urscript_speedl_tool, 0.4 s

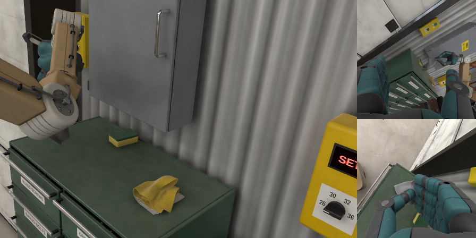R -377 401 1115, -33 83 46, 23 -40 89, 0, tips 0 -16 178, 43 5 182, 14 6 182, -14 6 182, -43 5 182. L -847 534 1086, 89 3 46, 25 -87 -43, 156, tips 0 96 180, 43 -93 184, 14 -93 184, -14 -93 184, -43 -93 184. Camera 634, 4 40 92, 100 -9 0

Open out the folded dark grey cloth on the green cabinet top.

speedl(in_tool([0.009, 0.003, 0.007, -0.09, 0.23, 0.60]), a=5) # right
rq_move(255) # right
set_thumb([0.000, 0.000, 0.000]) # right
set_index([0.000, 0.000, 0.000]) # right
set_middle([0.000, 0.000, 0.000]) # right
set_ring([0.000, 0.000, 0.000]) # right
set_little([0.000, 0.000, 0.000]) # right
speedl(in_tool([0.000, 0.000, 0.000, 0.00, 0.00, 0.00]), a=5) # left
rq_move(0) # left
set_thumb([0.000, 0.000, 0.000]) # left
set_index([0.000, 0.000, 0.000]) # left
set_middle([0.000, 0.000, 0.000]) # left
set_ring([0.000, 0.000, 0.000]) # left
set_little([0.000, 0.000, 0.000]) # left
